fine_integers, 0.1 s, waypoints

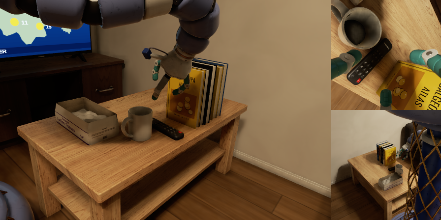R 630 -316 175, 16 57 -81, 92 21 32, 73, tips 0 -45 147, 38 22 147, -38 22 147. Camera 79 -783 401, 72 58 -38, 65 -76 5
62995,-31637,17529,-16397,-22624,-8536,7303,0,-4485,14703,3842,2218,14669,-3839,2218,14668

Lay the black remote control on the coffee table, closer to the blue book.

66759,-29991,12442,-14558,-24482,-6238,7258,0,-4479,14706,3851,2175,14677,-3852,2178,14676
